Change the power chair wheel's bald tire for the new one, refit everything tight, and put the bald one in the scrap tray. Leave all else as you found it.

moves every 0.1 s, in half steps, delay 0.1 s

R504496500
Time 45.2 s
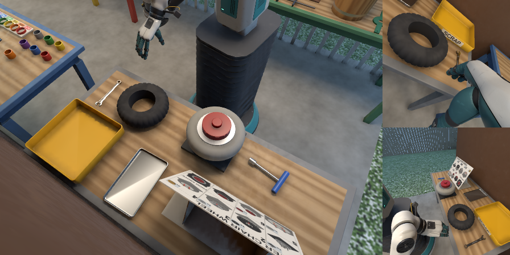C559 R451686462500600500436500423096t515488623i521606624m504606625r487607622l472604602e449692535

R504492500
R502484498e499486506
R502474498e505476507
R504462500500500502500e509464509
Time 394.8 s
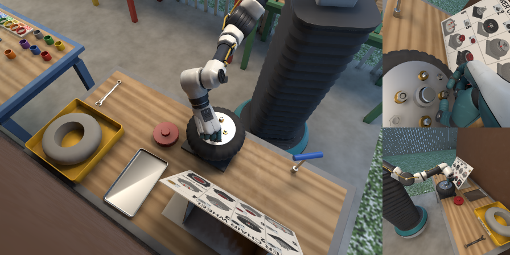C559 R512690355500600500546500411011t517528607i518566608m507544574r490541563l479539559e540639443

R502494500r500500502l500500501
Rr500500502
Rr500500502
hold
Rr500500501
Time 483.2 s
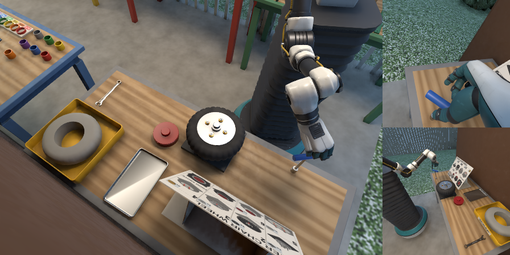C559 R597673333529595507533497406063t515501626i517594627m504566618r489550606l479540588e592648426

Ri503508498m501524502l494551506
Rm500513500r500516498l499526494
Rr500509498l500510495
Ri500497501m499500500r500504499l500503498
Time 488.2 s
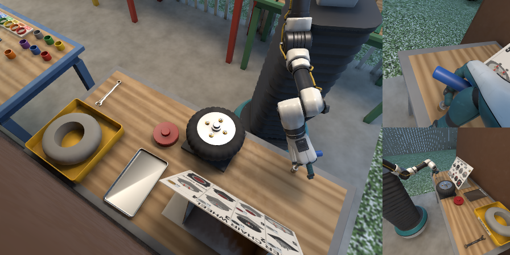C559 R596699333530595505522498403064t515488623i519529590m504606626r492526574l482527576e593652431

Ri500500496r500502496l502501496
R502498502i500500496r500502497l502501496
Ri500500496r499502497l502501496
Ri500501496r499502497l502501496
Ri499501496r499502497l501501496
Ri499501496r499502497l501501496
Ri499501496r499503497l501501496
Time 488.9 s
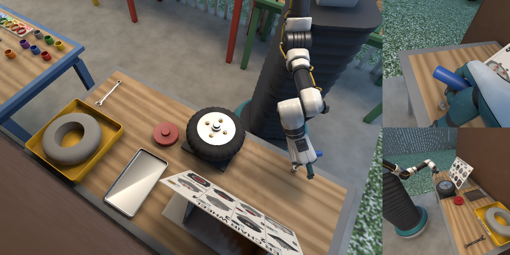C559 R596699333530595505523498403065t515488623i518531582m504606626r491530566l482529568e593652431

Ri500501496r499503497l501501496
Rr499503497l501502496
Rr499503497
Rr500503497l501502497
Rr500503498l501502497
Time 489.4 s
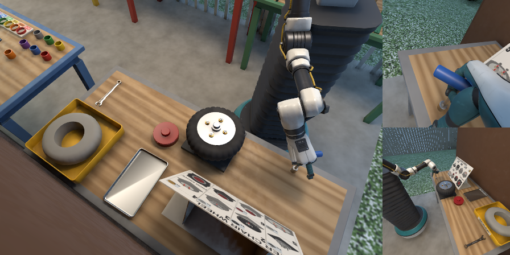C559 R596699333530595505523498403066t515488623i518532578m504606626r491534561l481531563e593652431

Rr499503498l501502497
Rr499503498l500502497
Rl500502497
Rr499503498l500502497
Rl500502497
Rl500502497
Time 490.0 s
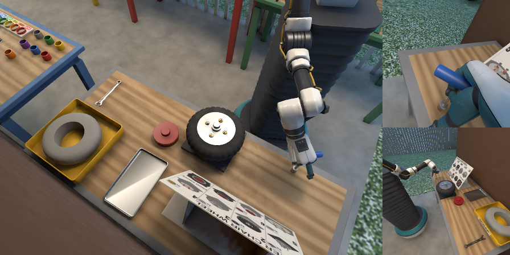C559 R596699333530595505522498403066t515488623i518532578m504606626r490537560l479535557e593652431

hold
R502482502
R502458502r500502499l500503498
R502430502r500502498
R502408502r500503497
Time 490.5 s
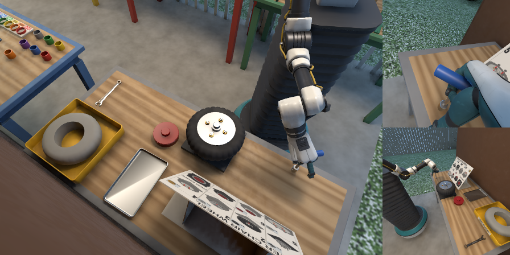C559 R596694333530595505522498403066t515488623i518532578m504606626r490537560l479536556e593652431

R502394500l500503497
R502390496r500503497
R488398503500494500500l500502496
R466406516500488500500
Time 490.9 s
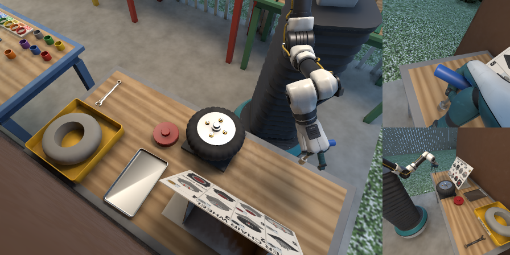C559 R596672333530595505523498403066t515488623i519532578m504606626r490537559l479537555e593649427

R439434527500482500500
R419468537500476500500
R407490542502472500500
R405494542502470500500
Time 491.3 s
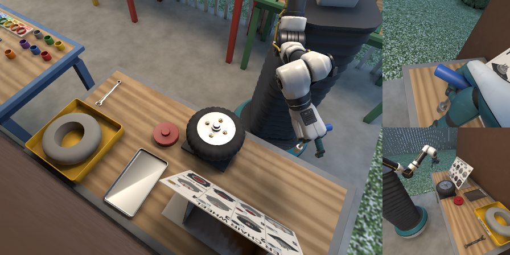C559 R582661339528595509537498407066t515488623i519532578m504606626r491537558l479537554e575647427

R403494540500470500500
R403494540500470500500
R405494540500472500500
R403494540500472500500
